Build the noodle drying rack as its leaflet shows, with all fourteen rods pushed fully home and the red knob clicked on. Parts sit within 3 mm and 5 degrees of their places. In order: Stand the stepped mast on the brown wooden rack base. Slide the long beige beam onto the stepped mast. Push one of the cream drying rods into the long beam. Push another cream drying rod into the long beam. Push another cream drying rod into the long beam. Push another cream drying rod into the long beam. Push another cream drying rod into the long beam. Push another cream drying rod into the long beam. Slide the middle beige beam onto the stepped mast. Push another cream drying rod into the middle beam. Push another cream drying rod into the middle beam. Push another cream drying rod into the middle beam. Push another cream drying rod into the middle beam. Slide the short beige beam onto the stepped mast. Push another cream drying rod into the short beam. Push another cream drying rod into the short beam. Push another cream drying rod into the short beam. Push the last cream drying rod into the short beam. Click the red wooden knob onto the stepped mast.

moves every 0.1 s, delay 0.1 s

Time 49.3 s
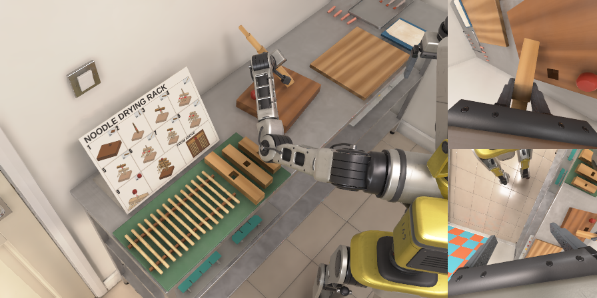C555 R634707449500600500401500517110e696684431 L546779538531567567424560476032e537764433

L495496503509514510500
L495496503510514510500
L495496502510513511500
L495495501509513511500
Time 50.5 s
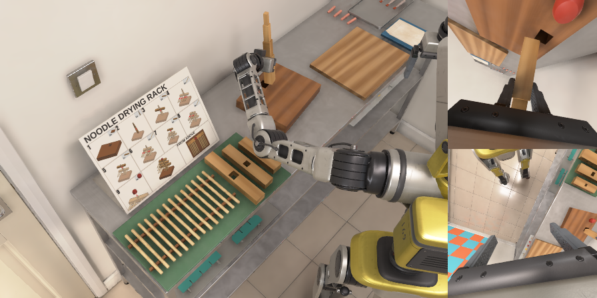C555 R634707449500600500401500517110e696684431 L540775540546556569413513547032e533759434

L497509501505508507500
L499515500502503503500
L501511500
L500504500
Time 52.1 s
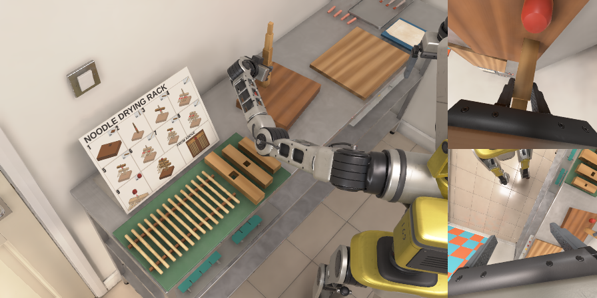C555 R634707449500600500401500517110e696684431 L538783541550554568419500559032e534758435

L500505500
L500505500
L500505500
L500505500
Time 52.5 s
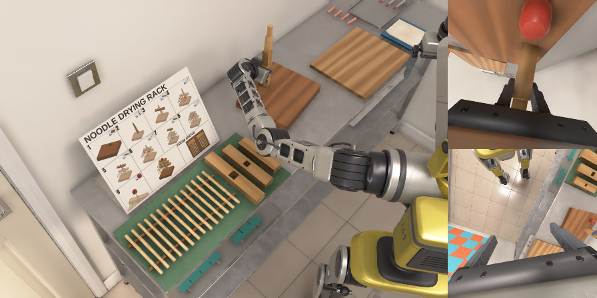C555 R634707449500600500401500517110e696684431 L538785541550554568419500559032e535759435

L500506500
L500506500
L500505500
L500504500
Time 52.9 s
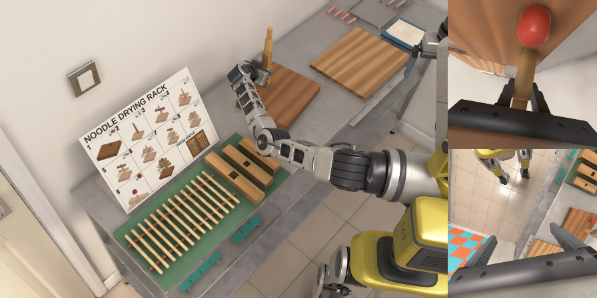C555 R634707449500600500401500517110e696684431 L538787541550554568419500559032e535759435

L500505501
L500505501
L500504500
L500503500
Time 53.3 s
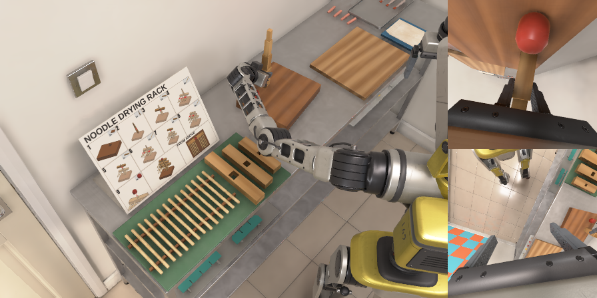C555 R634707449500600500401500517110e696684431 L538790541550554568419500559032e536759436

hold
hold
L500501500500500500520
hold
hold
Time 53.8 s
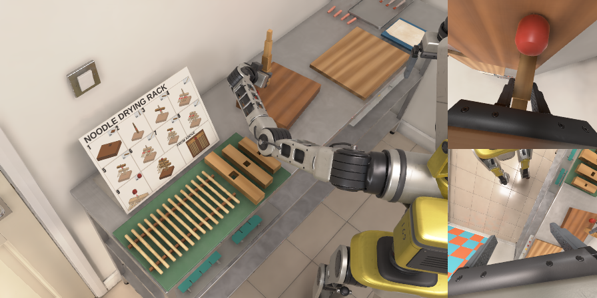C555 R634707449500600500401500517110e696684431 L538790541550554568419500559050e536759436

hold
L497496496
L490489487
L481485477500498500500
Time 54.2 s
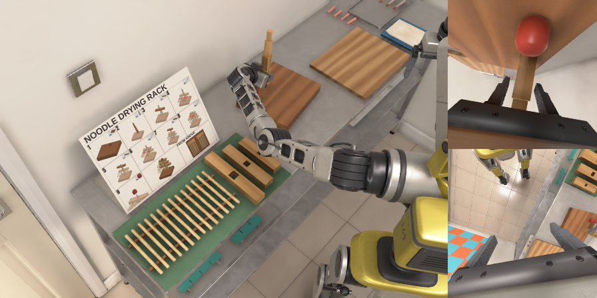C555 R634707449500600500401500517110e696684431 L538790540550554568419500559052e536760435

L473485468499494500500
L471490462497488500500
L473496460496484499500
L479502459496482499500
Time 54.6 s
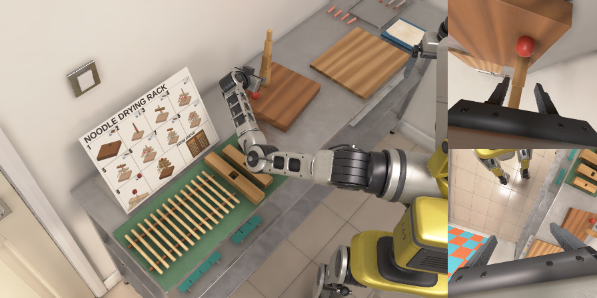C555 R634707449500600500401500517110e696684431 L528784528543555571414501551052e526764420

L483503458496481499500
L487504456496481499497
L489505454495481499507
L490506454495480499500
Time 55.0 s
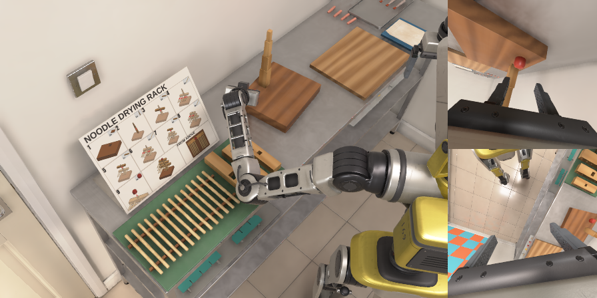C555 R634707449500600500401500517110e696684431 L519785507520560577403504522049e520770393

L489505453495480500500
L489506453495480500500
L490508454495480499500
L491508453495480499500
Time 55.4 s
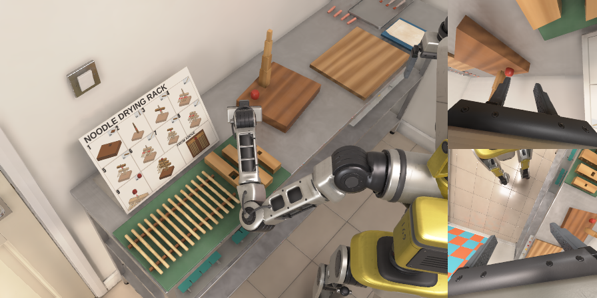C555 R634707449500600500401500517110e696684431 L516786489501565576400505497049e523774379

L492507451495481500500
L492507451495481500500
L491507451495480499500
L491507451495480499500
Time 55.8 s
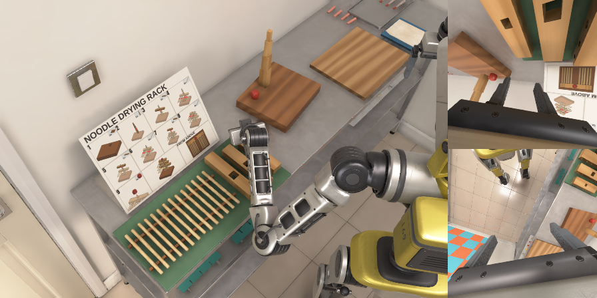C555 R634707449500600500401500517110e696684431 L512789466478570568406504465049e535778361

L492508451495480499500
L493509451495480499500
L493510450495480499500
L495513458495483500500
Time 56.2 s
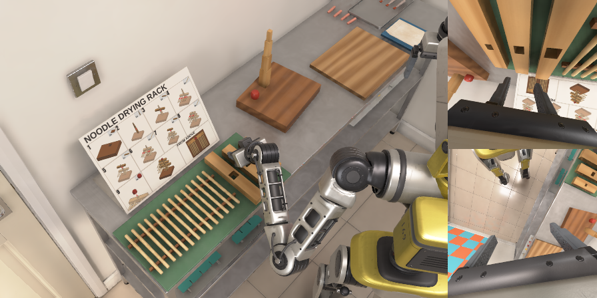C555 R634707449500600500401500517110e696684431 L509791448463574557418503443049e544779352

L497518473497489500500
L498517487498494500500
L499510495
hold
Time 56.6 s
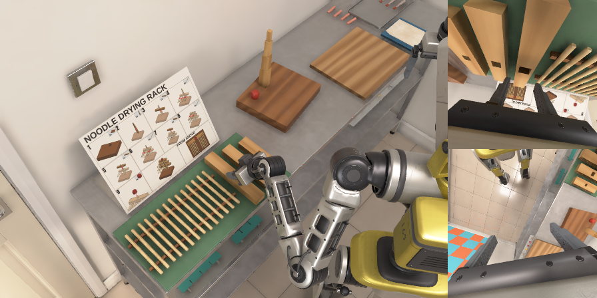C555 R634707449500600500401500517110e696684431 L507797435454576546430500429049e554779345

hold
hold
L500508500500500499500
L501515499
